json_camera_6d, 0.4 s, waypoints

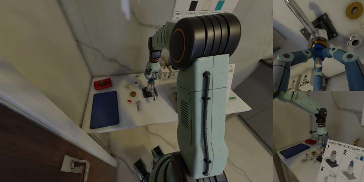R 111 -90 718, 3 66 75, -58 -60 55, 17, tips 0 -14 145, 12 8 144, -18 9 146. Base. Camera 632, 0 -67 -74
{"arm": {"position": [0.111, -0.090, 0.718], "rotation": [-0.815, 0.451, -0.365, -0.579, -0.605, 0.546], "gripper": 0.017, "thumb": [0.000, -0.014, 0.145], "index": [0.012, 0.008, 0.144], "middle": [-0.018, 0.009, 0.146]}, "base": [0.000, 0.000, 0.000]}

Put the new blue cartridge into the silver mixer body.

{"arm": {"position": [0.111, -0.088, 0.721], "rotation": [-0.794, 0.471, -0.384, -0.607, -0.589, 0.533], "gripper": 0.002, "thumb": [0.000, 0.007, 0.132], "index": [-0.012, -0.006, 0.126], "middle": [0.011, -0.007, 0.126]}, "base": [0.000, 0.000, 0.000]}
